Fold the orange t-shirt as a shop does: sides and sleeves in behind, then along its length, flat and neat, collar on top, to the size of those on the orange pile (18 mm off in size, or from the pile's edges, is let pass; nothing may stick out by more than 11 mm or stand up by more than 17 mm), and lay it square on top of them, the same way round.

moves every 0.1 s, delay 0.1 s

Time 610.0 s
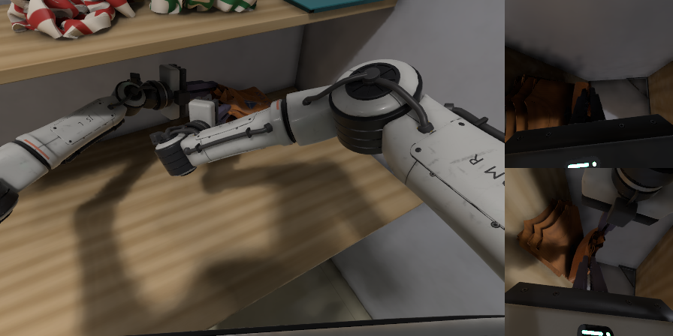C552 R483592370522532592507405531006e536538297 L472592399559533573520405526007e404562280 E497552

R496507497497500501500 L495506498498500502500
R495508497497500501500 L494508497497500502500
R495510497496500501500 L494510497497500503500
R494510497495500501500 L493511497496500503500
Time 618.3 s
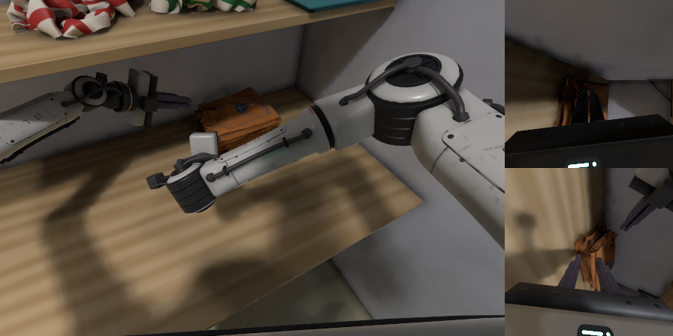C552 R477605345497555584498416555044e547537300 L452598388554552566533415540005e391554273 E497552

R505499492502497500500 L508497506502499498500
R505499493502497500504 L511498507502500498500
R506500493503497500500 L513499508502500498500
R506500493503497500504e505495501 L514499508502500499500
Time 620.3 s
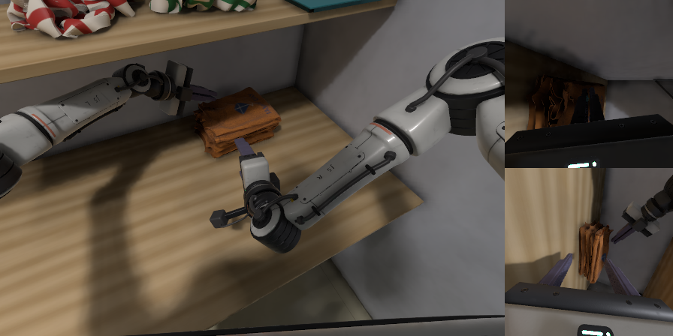C552 R494605338476539589489408538080e567534301 L470600400552556564536417543005e410553286 E497552

L500500500
hold
hold
L500503500
L499505500
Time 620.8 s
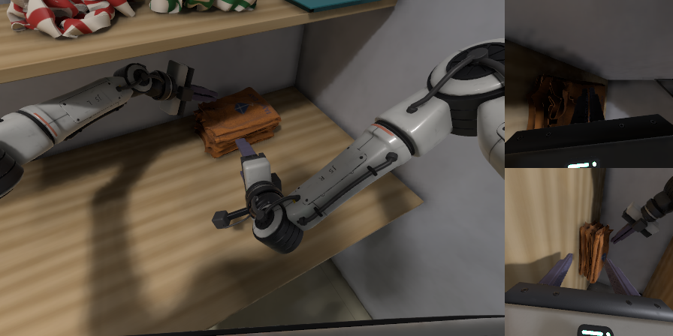C552 R495605338476539589489408538080e567534301 L471600400552556564536417543005e410553286 E497552

L499507499
L499506499500500499500
L498505499
L498505500
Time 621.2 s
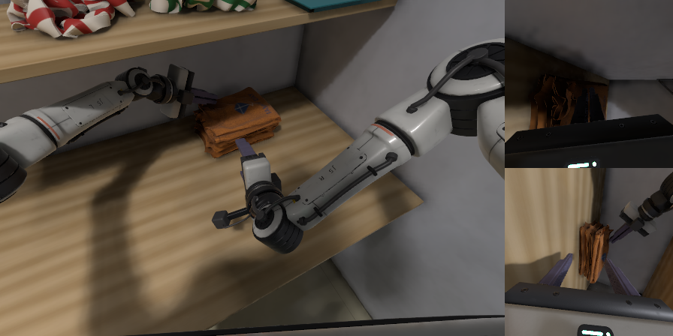C552 R495605338476539589489408538080e567534301 L470603400552556564536417543005e410554286 E497552

L498504499
L498503498
L495502498
L494501497
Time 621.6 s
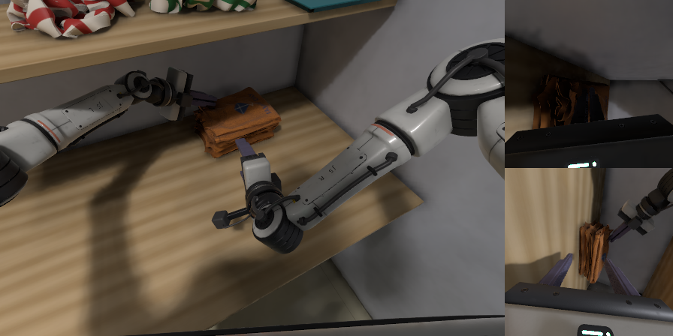C552 R495605338476539589489408538080e567534301 L469605399552556564535417543005e410556285 E497552

L493500496
L492501495
L491501495
L491501495
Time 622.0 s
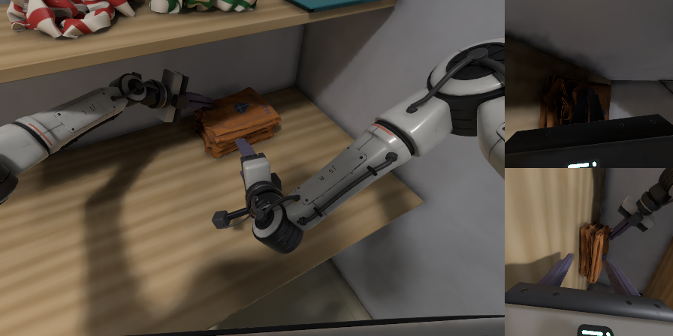C552 R495605338476539589489408538080e567534301 L466605397552556564535417543005e407556284 E497552

L491501495
L491501495
L491501495
L492501495
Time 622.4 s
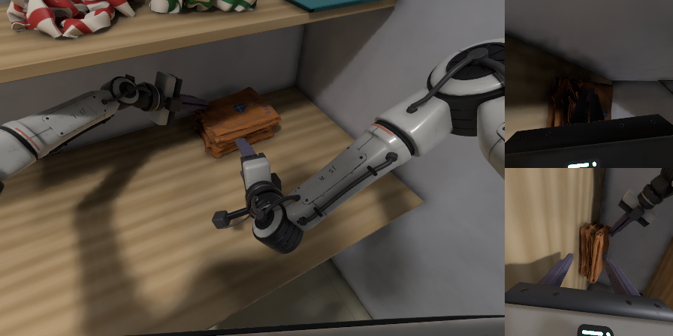C552 R495605338476539589489408538080e567534301 L462605395552556564535417543005e403556282 E497552

L492501495
L492500495
L492500494
L492501494
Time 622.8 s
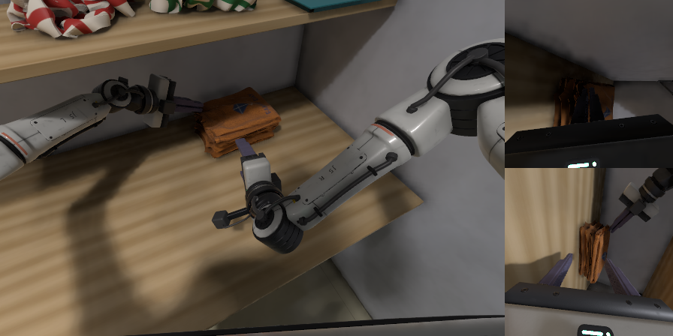C552 R495605338476539589489408538080e567534301 L459606393552556564535417543005e399556279 E497552

L492501495
L492500496
L493500495
L493501495
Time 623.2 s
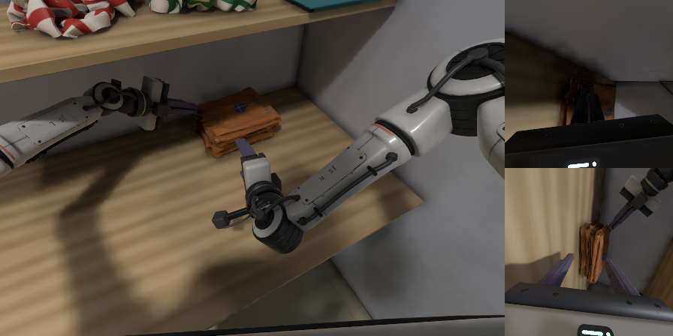C552 R495605338476539589489408538080e567534301 L455606391552556564535417543005e396556277 E497552

L492501495
L493501495
L494500495
L493499495
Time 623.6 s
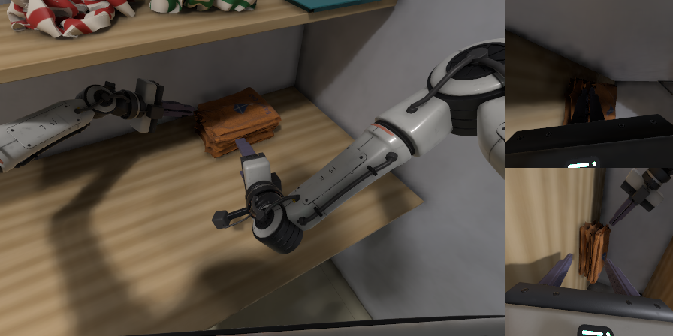C552 R495605338476539589489408538080e567534301 L452606389552556564535417543005e393556275 E497552

L493498495500500499500
L494497495
L494497495
L495496495501500500500
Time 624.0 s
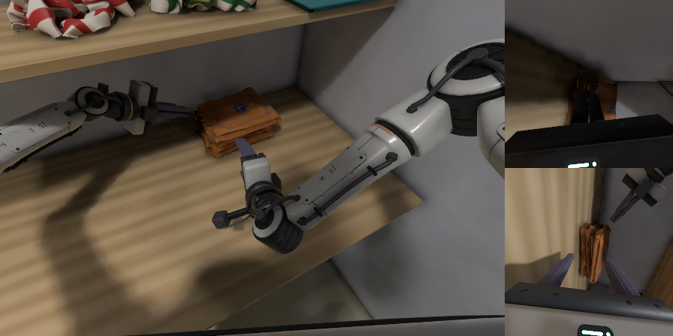C552 R495605338476539589489408538080e567534301 L449606386553555564534417543005e390556272 E497552

L495496495
L495497496
L497498498
L499499499
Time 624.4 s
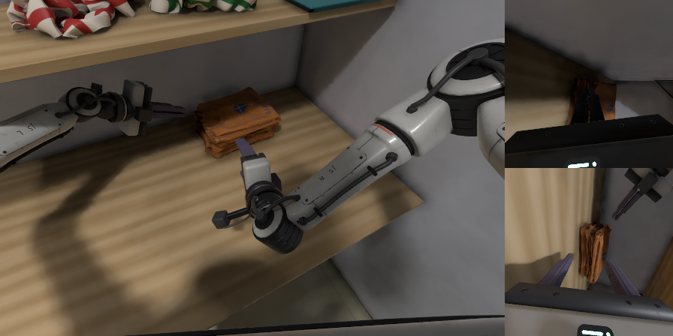C552 R495605338476539589489408538080e567534301 L447604384553555565534416543005e388555270 E497552

hold
hold
R505500503500500500490e509500500
R511500506500499500477e522504498
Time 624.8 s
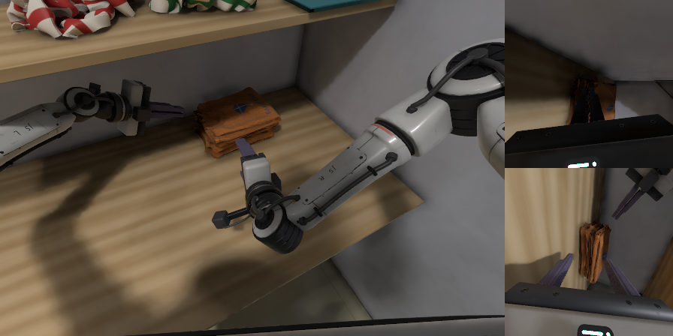C552 R495605338476539589489408538080e567534301 L446604384553555565534416543005e387555270 E497552

R514500508500498500500e529508496
R514500509500497500464e531509494
R515500511500497500500e533509492
R516501512501497501483e531508491
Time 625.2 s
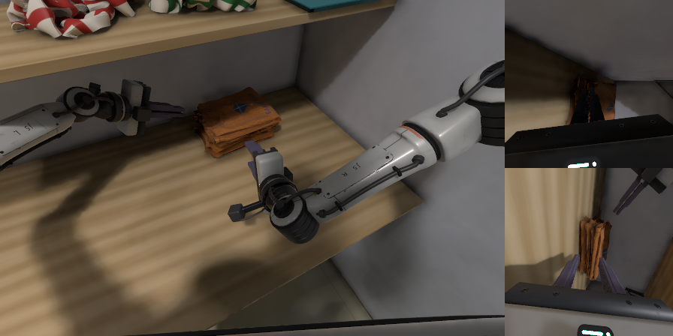C552 R501605342473540588488408538044e578537300 L446604384553555565535416543005e387555270 E497552

R517500513501497501500e527502491
R517501514500497500486e528500490
R517501516500496500500e530504487
R518502516500496500490e530507485
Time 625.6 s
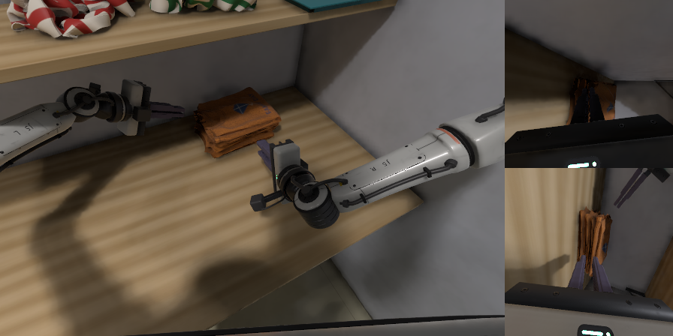C552 R508605348469539587487408537017e591539296 L446604384553555565534416543005e387555270 E497552

R519501517501496500500e527501486
R518500518501496501500e522496488
R518501519500496501500e516495490
R518502520500496500500
